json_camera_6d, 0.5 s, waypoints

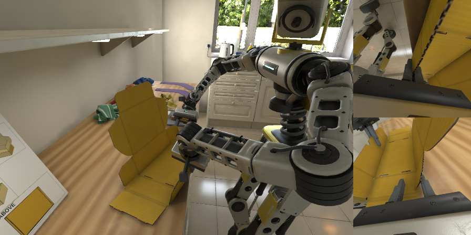R 12 69 969, -34 79 -51, -92 -18 35, 40. L 48 173 719, 5 59 80, -88 -35 32, 3. Base. Camera 487, 2 -92 -40
{"right": {"position": [0.012, 0.069, 0.969], "rotation": [-0.185, -0.585, -0.789, -0.920, -0.178, 0.348], "gripper": 0.040}, "left": {"position": [0.048, 0.173, 0.719], "rotation": [-0.470, 0.726, -0.503, -0.881, -0.352, 0.315], "gripper": 0.003}, "base": [0.000, 0.000, 0.000]}

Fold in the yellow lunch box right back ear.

{"right": {"position": [0.037, 0.075, 0.948], "rotation": [-0.222, -0.592, -0.774, -0.895, -0.192, 0.404], "gripper": 0.040}, "left": {"position": [0.048, 0.174, 0.720], "rotation": [-0.463, 0.733, -0.498, -0.885, -0.348, 0.311], "gripper": 0.000}, "base": [0.000, 0.000, 0.000]}
